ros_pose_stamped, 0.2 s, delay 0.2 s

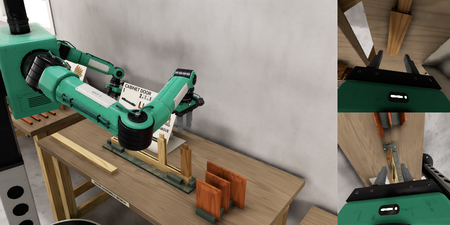R 535 -401 1100, -1 0 -100, -96 -27 1, 42. L 534 467 853, -41 -11 -91, 24 -97 1, 62. Base. Camera -114 -1390 1775, 45 77 -46, 85 -52 -3
right_pose: {position: {x: 0.5346, y: -0.4007, z: 1.1002}, orientation: {x: 0.798, y: -0.603, z: -0.003, w: 0.001}}
right_gripper: {position: 0.0418}
left_pose: {position: {x: 0.5341, y: 0.4668, z: 0.8531}, orientation: {x: 0.969, y: 0.117, z: -0.215, w: 0.029}}
left_gripper: {position: 0.0624}
base: {forward: 0.0000, left: 0.0000, turn_left: 0.000}

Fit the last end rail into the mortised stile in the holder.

right_pose: {position: {x: 0.5344, y: -0.4007, z: 1.1003}, orientation: {x: 0.798, y: -0.603, z: -0.004, w: 0.001}}
left_pose: {position: {x: 0.5359, y: 0.4681, z: 0.8148}, orientation: {x: 0.970, y: 0.118, z: -0.213, w: 0.025}}
